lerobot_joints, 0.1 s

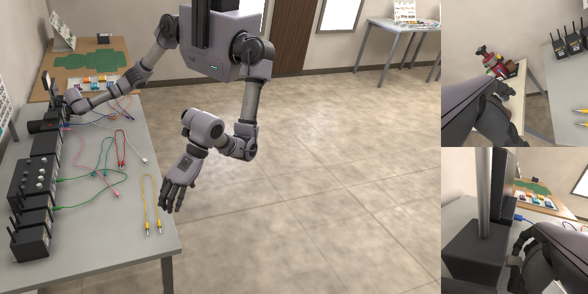R joints 10 35 56 -7 -74 132, 379 -709 31, 29 -22 -93, -66 -75 -2, 4, tips 13 33 107, 22 59 109, 5 46 62, -12 44 55, -28 41 51. L joints 19 13 118 13 -99 6, 520 322 262, 0 0 -100, -100 0 0, 96, tips 15 12 123, 26 -106 124, 5 -106 125, -16 -106 122, -40 -102 103. Torso joints 587. Base. Camera 962 817 897, -64 -51 -57, -65 75 6
{"right_j1.pos": 10.3, "right_j2.pos": 34.7, "right_j3.pos": 56.3, "right_j4.pos": -6.7, "right_j5.pos": -73.8, "right_j6.pos": 132.1, "right_grip.pos": 5, "right_thumb_x.pos": 13.1, "right_thumb_y.pos": 32.9, "right_thumb_z.pos": 107.5, "right_index_x.pos": 22.0, "right_index_y.pos": 58.8, "right_index_z.pos": 108.9, "right_middle_x.pos": 5.0, "right_middle_y.pos": 45.6, "right_middle_z.pos": 62.4, "right_ring_x.pos": -11.9, "right_ring_y.pos": 43.7, "right_ring_z.pos": 55.4, "right_little_x.pos": -27.9, "right_little_y.pos": 40.7, "right_little_z.pos": 50.7, "left_j1.pos": 18.9, "left_j2.pos": 13.1, "left_j3.pos": 117.8, "left_j4.pos": 12.6, "left_j5.pos": -99.0, "left_j6.pos": 6.2, "left_grip.pos": 100, "left_thumb_x.pos": 15.1, "left_thumb_y.pos": 12.0, "left_thumb_z.pos": 123.1, "left_index_x.pos": 25.9, "left_index_y.pos": -105.5, "left_index_z.pos": 124.4, "left_middle_x.pos": 5.0, "left_middle_y.pos": -106.3, "left_middle_z.pos": 125.3, "left_ring_x.pos": -16.1, "left_ring_y.pos": -106.3, "left_ring_z.pos": 121.7, "left_little_x.pos": -39.7, "left_little_y.pos": -102.1, "left_little_z.pos": 103.1, "t1.pos": 587.0, "forward.pos": 0.0, "left.pos": 0.0, "turn_left.pos": 0.0}

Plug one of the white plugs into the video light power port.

{"right_j1.pos": 11.2, "right_j2.pos": 34.5, "right_j3.pos": 55.4, "right_j4.pos": -7.1, "right_j5.pos": -73.5, "right_j6.pos": 131.7, "right_grip.pos": 0, "right_thumb_x.pos": 20.5, "right_thumb_y.pos": 50.0, "right_thumb_z.pos": 98.4, "right_index_x.pos": 21.0, "right_index_y.pos": 41.9, "right_index_z.pos": 98.2, "right_middle_x.pos": 5.0, "right_middle_y.pos": 45.6, "right_middle_z.pos": 62.5, "right_ring_x.pos": -11.9, "right_ring_y.pos": 43.7, "right_ring_z.pos": 55.5, "right_little_x.pos": -27.9, "right_little_y.pos": 40.6, "right_little_z.pos": 50.7, "left_j1.pos": 19.1, "left_j2.pos": 12.9, "left_j3.pos": 117.6, "left_j4.pos": 12.4, "left_j5.pos": -99.0, "left_j6.pos": 6.0, "left_grip.pos": 100, "left_thumb_x.pos": 15.0, "left_thumb_y.pos": 12.0, "left_thumb_z.pos": 123.1, "left_index_x.pos": 25.9, "left_index_y.pos": -105.4, "left_index_z.pos": 124.4, "left_middle_x.pos": 5.0, "left_middle_y.pos": -106.2, "left_middle_z.pos": 125.3, "left_ring_x.pos": -16.1, "left_ring_y.pos": -106.3, "left_ring_z.pos": 121.7, "left_little_x.pos": -39.7, "left_little_y.pos": -102.0, "left_little_z.pos": 103.2, "t1.pos": 587.0, "forward.pos": 0.0, "left.pos": 0.0, "turn_left.pos": 0.0}
